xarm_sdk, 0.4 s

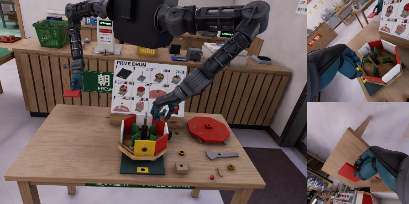R 261 -295 913, 68 73 0, 0 0 -100, 3, tips 15 36 124, 25 54 126, 6 55 125, -10 43 56. L 282 388 1042, 0 0 -100, -48 88 0, 16, tips 15 -31 124, 24 -62 125, 6 -62 125, -10 -40 66. Base. Camera 928 774 1516, -73 -50 -47, -60 79 10
right.set_servo_cartesian([261.0, -295.3, 913.4, -90.2, 0.1, -42.8])
right.set_gripper_position(24)
right.move_thumb(15.1, 36.5, 123.8)
right.move_index(24.6, 53.6, 125.7)
right.move_middle(6.4, 54.7, 125.2)
right.move_ring(-9.9, 42.8, 55.8)
left.set_servo_cartesian([282.0, 387.9, 1042.4, 180.0, 0.0, -151.3])
left.set_gripper_position(140)
left.move_thumb(15.3, -31.3, 124.5)
left.move_index(23.9, -62.3, 125.3)
left.move_middle(6.3, -62.1, 125.1)
left.move_ring(-9.8, -40.4, 66.2)
base.move(0.0, 0.0, 0.0)

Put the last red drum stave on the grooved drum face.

right.set_servo_cartesian([261.2, -295.1, 913.4, -90.1, 0.2, -42.8])
right.set_gripper_position(0)
right.move_thumb(17.2, 54.7, 116.9)
right.move_index(21.7, 43.2, 121.6)
right.move_middle(5.6, 45.7, 120.9)
right.move_ring(-9.9, 42.9, 55.7)
left.set_servo_cartesian([281.9, 388.0, 1042.4, 179.9, 0.0, -151.3])
left.move_thumb(15.4, -31.4, 124.5)
left.move_middle(6.3, -61.8, 125.1)
left.move_ring(-9.8, -40.4, 66.3)
base.move(0.0, 0.0, 0.5)
